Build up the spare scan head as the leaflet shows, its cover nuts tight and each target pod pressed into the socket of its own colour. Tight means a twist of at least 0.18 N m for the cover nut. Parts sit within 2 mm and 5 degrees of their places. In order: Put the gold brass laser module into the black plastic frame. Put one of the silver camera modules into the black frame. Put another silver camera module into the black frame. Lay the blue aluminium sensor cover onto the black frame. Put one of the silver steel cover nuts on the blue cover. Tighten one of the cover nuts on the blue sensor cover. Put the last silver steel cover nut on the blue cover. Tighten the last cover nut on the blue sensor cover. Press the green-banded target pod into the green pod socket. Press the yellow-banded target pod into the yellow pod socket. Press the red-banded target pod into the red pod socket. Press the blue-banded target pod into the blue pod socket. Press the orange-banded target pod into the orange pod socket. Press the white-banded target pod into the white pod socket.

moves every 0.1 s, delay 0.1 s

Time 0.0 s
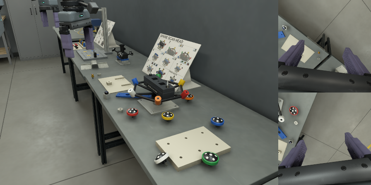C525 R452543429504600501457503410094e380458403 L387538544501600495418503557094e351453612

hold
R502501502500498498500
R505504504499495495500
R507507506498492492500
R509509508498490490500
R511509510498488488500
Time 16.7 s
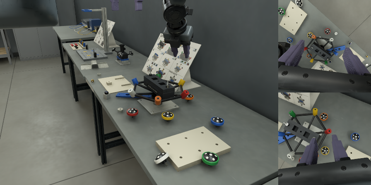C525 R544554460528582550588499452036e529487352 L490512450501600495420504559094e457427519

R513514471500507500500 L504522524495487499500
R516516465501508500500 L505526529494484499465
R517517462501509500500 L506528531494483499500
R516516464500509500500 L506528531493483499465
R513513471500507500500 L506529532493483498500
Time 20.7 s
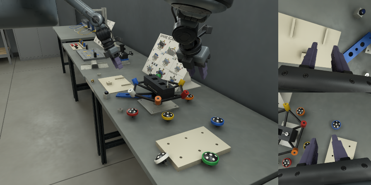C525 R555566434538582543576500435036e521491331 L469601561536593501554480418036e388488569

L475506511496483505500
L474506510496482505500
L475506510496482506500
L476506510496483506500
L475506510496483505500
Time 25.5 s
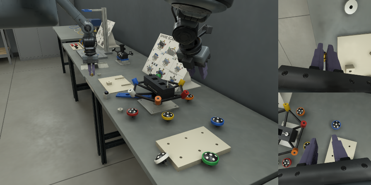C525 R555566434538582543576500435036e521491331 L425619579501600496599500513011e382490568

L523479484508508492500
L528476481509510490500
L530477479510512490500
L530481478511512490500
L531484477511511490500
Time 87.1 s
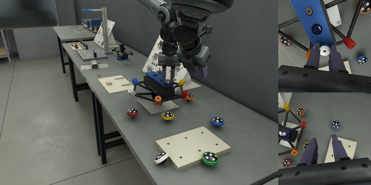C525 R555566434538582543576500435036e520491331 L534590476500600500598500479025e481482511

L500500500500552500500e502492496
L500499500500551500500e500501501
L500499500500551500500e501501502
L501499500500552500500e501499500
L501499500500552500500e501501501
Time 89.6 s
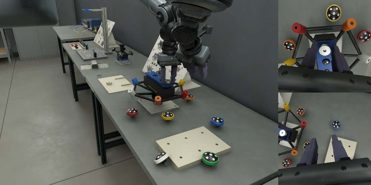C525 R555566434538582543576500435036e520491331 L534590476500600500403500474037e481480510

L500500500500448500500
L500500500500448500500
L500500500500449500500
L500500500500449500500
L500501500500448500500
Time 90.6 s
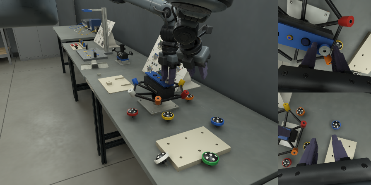C525 R555566434538582543576500435036e520491331 L534590476500600500562500421037e478496515

L500499500500448500500e502499499
L500500500500448501500e501497498
L500500500500449500500
L500500500500449500500e500500500
L499501500500448500500e502496499
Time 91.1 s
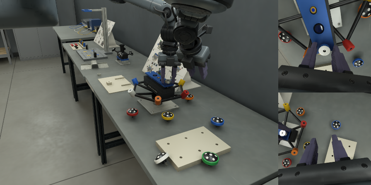C525 R555566434538582543576500435036e520491331 L534590476500600500600500509037e478496515

L501500500500448500500
L500500500500448500500e500503500
L499500500500449500500e500501500
L500499500500449500500e502497499
L500500500500448500500
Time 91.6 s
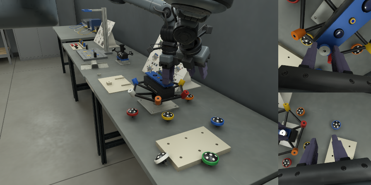C525 R555566434538582543576500435036e520491331 L534590476500600500547500588037e478496515

L500500500500448500500e500500500
L500500500500448500500
L501499500500454500500
L499501500500463500500
L499500500500468500500
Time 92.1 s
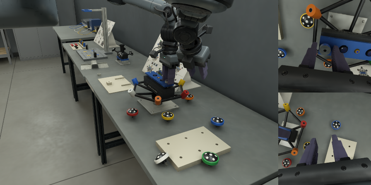C525 R555566434538582543576500435036e520491331 L534590476500600500455500589037e477498515

L500500499500474500500e495518499
L501500500500486500500
hold
hold
L500500500500500500463
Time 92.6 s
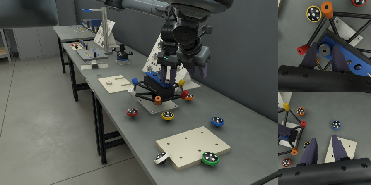C525 R555566434538582543576500435036e520491331 L534590476500600500425500566037e476504515

hold
hold
hold
hold
hold
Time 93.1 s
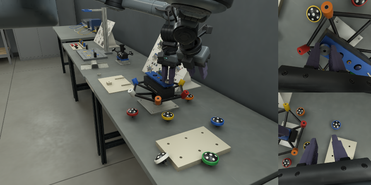C525 R555566434538582543576500435036e520491331 L534590476500600500425500566024e476504515

L500500500500507500500
L500500500500526500500e503488501
L500500500500544500500
L500500500500551500500e504483500
L500500500500551500500e505479499
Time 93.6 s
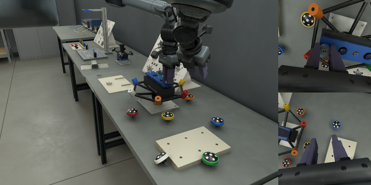C525 R555566434538582543576500435036e520491331 L534590476500600500463500593024e477500515

L500500500500551500500
L500500500500552500500
L500500500500552500500e502485498
L500500500500552500500
L500500500500551500500
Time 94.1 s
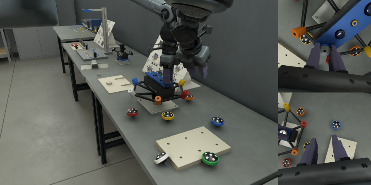C525 R555566434538582543576500435036e520491331 L534590476500600500558500582024e479491514

L500500500500551500500
L500500500500552500500
L500500500500552500500
L500500500500552500500
L500500500500551500500
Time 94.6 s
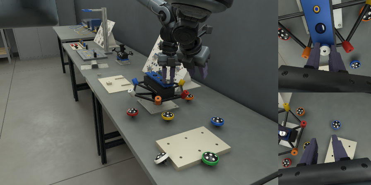C525 R555566434538582543576500435036e520491331 L534590476500600500600500496024e480484512

L500499500500551500500
L500499500500552500500
L500499500500552500500e501495498
L500499500500552500500e500500501
L500499500500551500500e500500501
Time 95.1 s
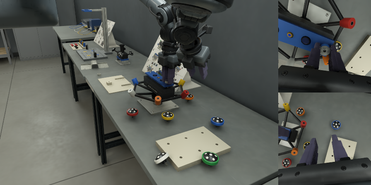C525 R555566434538582543576500435036e520491331 L534590476500600500552500415024e481478509

L500499500500552500500e499502501
L500499500500552500500e500501502
L500499500500551500500e499500499
L500499500500551500500e500499500
L500499500500552500500e500500501
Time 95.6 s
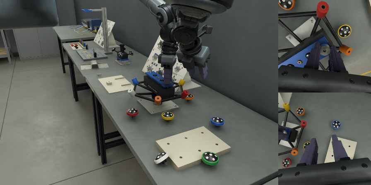C525 R555566434538582543576500435036e520491331 L534590476500600500457500410024e481479509

L500499500500552500500e500499500
L500499500500552500500e500497499
L500499500500552500500e500499500
L500499500500545500500
L500499500500525500500e499499499
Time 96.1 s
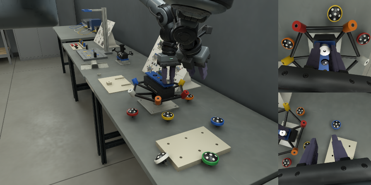C525 R555566434538582543576500435036e520491331 L534590476500600500401500485024e481479509

hold
hold
hold
L500499500500500500513
hold
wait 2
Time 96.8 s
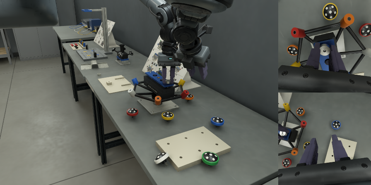C525 R555566434538582543576500435036e520491331 L534590476500600500400500499024e481478509

hold
hold
L500500500500494501500
L500500500500474500500
L500500500500457500500
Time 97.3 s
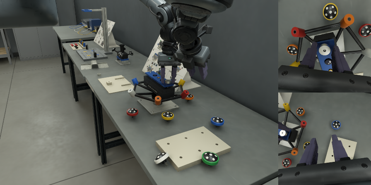C525 R555566434538582543576500435036e520491331 L534590476500600500400500495037e481479509

L500500500500451500500
L500501500500450500500
L500500500500449500500
L500500500500449500500
L500500500500450500500
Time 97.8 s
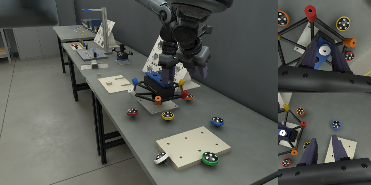C525 R555566434538582543576500435036e520491331 L534590476500600500442500419037e480486513

L500500500500450500500
L500500500500449500500
L500500500500449501500
L500501500500450501500
L500500500501450500500e499504500
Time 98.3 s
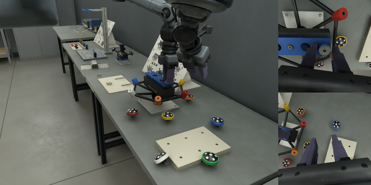C525 R555566434538582543576500435036e520491331 L534590476500600499534500406037e478494515

L500500500501449500500e500500500
L500500500500449500500e501498500
L500500500500450500500
L500499500500450500500e500500500
L499500500500449500500e502497499
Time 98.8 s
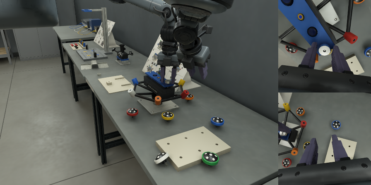C525 R555566434538582543576500435036e520491331 L534590476500600500597500475037e478496515

L500500500500449500500e501500499
L500500500500450500500e501502499
L500500500500450500500e500501500
L500500500500450500500e501499499
L500500500500449500500e501499499
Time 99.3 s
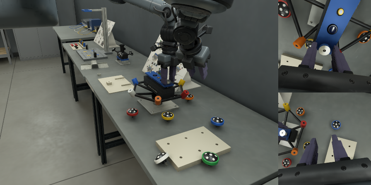C525 R555566434538582543576500435036e520491331 L534590476500600500576500566037e478496515

L500500500500449500500e501499499
L500500500500450500500
L500500500500450500500e500501500
L499501500500449500500
L500500500500449500500
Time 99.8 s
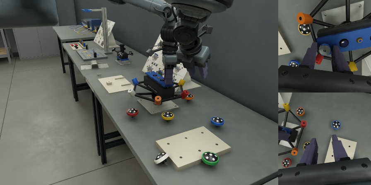C525 R555566434538582543576500435036e520491331 L534590476500600500489500599037e478496515

L500500501500456500500e498507501
L500500500500476500500
L500500499500493500500
hold
L500500500500500500463
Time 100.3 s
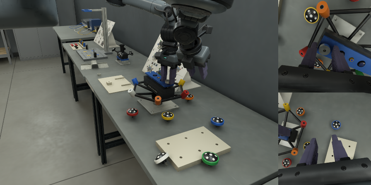C525 R555566434538582543576500435036e520491331 L534590476500600500434500575037e477499515

hold
hold
hold
hold
hold
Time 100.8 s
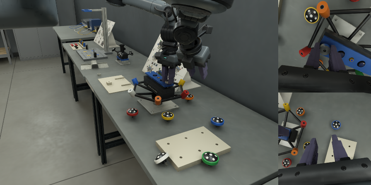C525 R555566434538582543576500435036e520491331 L534590476500600500434500575025e477499515

L500500500500507500500
L500500500500526500500
L500500500500544500500
L500500500500551500500
L500500500500552500500e503486499
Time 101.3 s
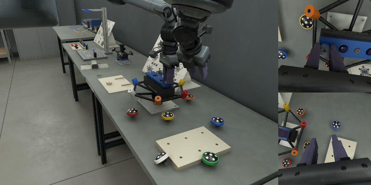C525 R555566434538582543576500435036e520491331 L534590476500600500475500597025e477497515

L500500500499552500500
L500500500500551500500
L500500500500551500500
L500500500500552500500e503484496
L500500500500552500500
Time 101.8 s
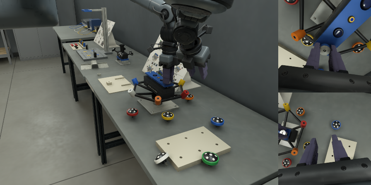C525 R555566434538582543576500435036e520491331 L534590476500600500567500574025e479490514

L500500500500552500500
L500500500500551500500
L500500500500551500500e503484493
L500500500500552500500
L500500500500552500500
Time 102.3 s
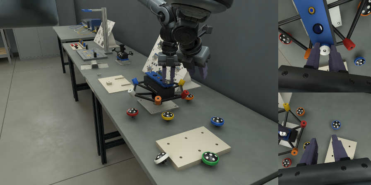C525 R555566434538582543576500435036e520491331 L534590476500600500599500484025e481482511

L500500500500551500500e501494496
L500500500500552500500e501500500
L500499500500552500500e500501501
L500499500500551500500e500501501
L500499500500551500500e501500501
